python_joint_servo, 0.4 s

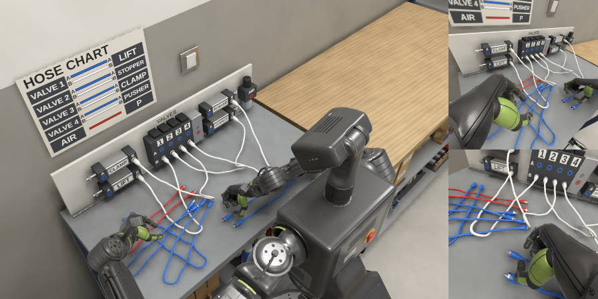R joints 50 16 -71 130 22 -100 100, 350 69 30, -3 44 -90, 100 -6 -6, 14, tips 17 26 106, 17 67 108, 6 44 74, -10 40 66, -21 39 60. L joints 106 99 -95 109 132 -64 4, 362 343 184, -17 -65 -74, -97 26 0, 14, tips 15 -27 125, 15 -68 125, 6 -44 75, -10 -40 66, -21 -39 59. Torso joints 378. Base. Camera -284 616 1147, 55 -46 -70, -67 -74 -4
right.servo_j([0.866, 0.279, -1.241, 2.272, 0.384, -1.738, 1.748])
right.gripper.move(0.014)
right.move_thumb(0.017, 0.026, 0.106)
right.move_index(0.017, 0.067, 0.108)
right.move_middle(0.006, 0.044, 0.074)
right.move_ring(-0.010, 0.040, 0.066)
right.move_little(-0.021, 0.039, 0.060)
left.servo_j([1.844, 1.732, -1.659, 1.902, 2.298, -1.123, 0.067])
left.gripper.move(0.014)
left.move_thumb(0.015, -0.027, 0.125)
left.move_index(0.015, -0.068, 0.125)
left.move_middle(0.006, -0.044, 0.075)
left.move_ring(-0.010, -0.040, 0.066)
left.move_little(-0.021, -0.039, 0.059)
torso.move(0.378)
base.move(0.000, 0.000, 0.000)

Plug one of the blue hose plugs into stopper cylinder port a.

right.servo_j([0.835, 0.256, -1.237, 2.149, 0.451, -1.653, 1.739])
right.move_middle(0.006, 0.044, 0.075)
left.servo_j([1.845, 1.732, -1.658, 1.903, 2.297, -1.124, 0.069])
left.move_index(0.015, -0.067, 0.126)
left.move_ring(-0.010, -0.041, 0.066)
left.move_little(-0.021, -0.039, 0.060)
